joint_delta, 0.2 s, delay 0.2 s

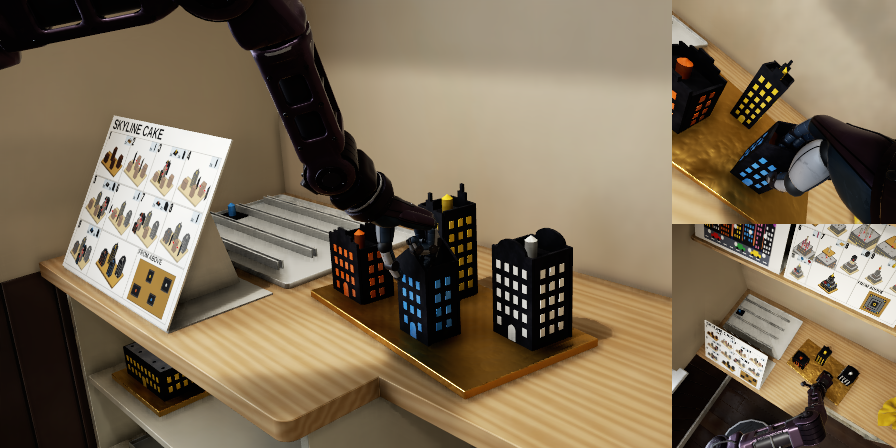R joints 55 114 -122 91 0 -22 143, 96 -674 114, 3 -9 -100, 27 -96 9, 24, tips 13 21 104, 20 58 105, 6 57 105, -8 34 55, -18 33 50. Torso joints 771. Base. Camera -797 -377 486, 93 -21 -31, -24 -97 -8

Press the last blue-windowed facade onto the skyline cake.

R501500499500500499500487t500507500i500491500m499493500r500500499l500500500 B500500500
